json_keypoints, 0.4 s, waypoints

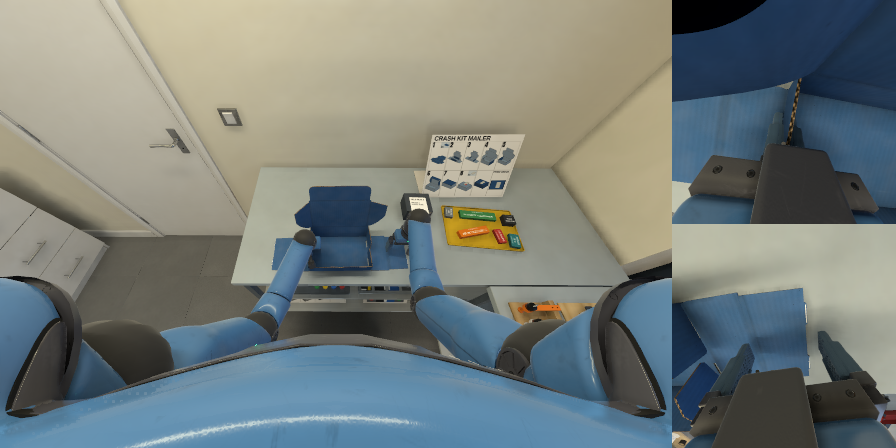R 522 -274 30, -1 7 -100, 4 -100 -7, 92. L 542 109 19, 38 1 -92, 2 -100 0, 6. Base. Head 0 58. Camera 95 0 907, 53 0 -85, 0 -100 0
{"right": {"points": [524.0, -282.0, 149.9, 520.1, -217.8, 34.0, 524.6, -330.0, 26.4]}, "left": {"points": [496.6, 107.6, 130.2, 542.5, 95.4, 19.2, 542.1, 121.7, 19.2]}, "base": [0.0, 0.0, 0.000], "head": [0.000, 1.013]}

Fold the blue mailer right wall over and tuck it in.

{"right": {"points": [529.5, -281.9, 147.8, 526.8, -217.7, 31.9, 528.3, -329.9, 24.3]}, "left": {"points": [498.1, 108.3, 119.4, 543.1, 98.9, 8.0, 542.8, 118.9, 8.0]}, "base": [-0.3, 0.2, 0.000], "head": [0.010, 1.011]}
